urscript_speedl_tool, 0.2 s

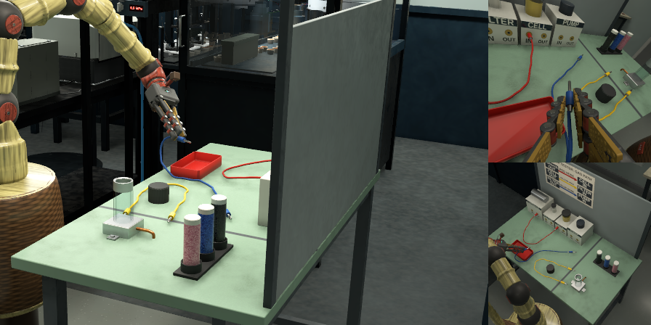R -173 582 2129, 41 54 -73, -68 -35 -65, 13. Camera 720, 1 30 95, 100 -4 0

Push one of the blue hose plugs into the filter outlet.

speedl(in_tool([0.099, -0.152, 0.045, 0.27, 0.12, -0.21]), a=5)
rq_move(255)
